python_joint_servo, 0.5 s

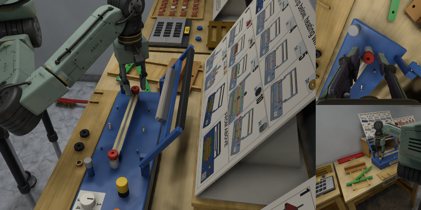R joints 71 84 -63 122 99 -116 -67, 601 -100 117, 0 -1 -100, 87 49 0, 36. Torso joints 605. Base. Camera 793 -822 660, -13 76 -64, 99 14 -4
arm.servo_j([1.236, 1.459, -1.101, 2.129, 1.724, -2.030, -1.178])
arm.gripper.move(0.036)
torso.move(0.605)
base.move(0.000, 0.000, 0.000)

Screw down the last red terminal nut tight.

arm.servo_j([1.237, 1.459, -1.101, 2.126, 1.723, -2.030, -1.180])
arm.gripper.move(0.001)
